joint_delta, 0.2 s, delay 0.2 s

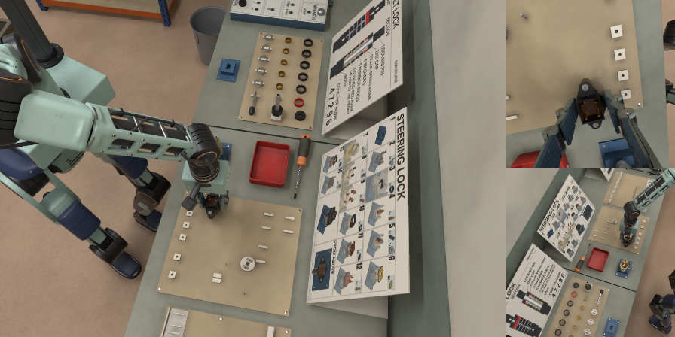R joints 32 54 50 114 -61 44 -57, 466 59 849, -1 1 -100, -92 -38 1, 43. Torso joints 397. Base. Camera 762 -244 1768, -24 42 -87, 87 50 0

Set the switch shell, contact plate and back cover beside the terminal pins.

R484524471492467479518490 T501 B500500500
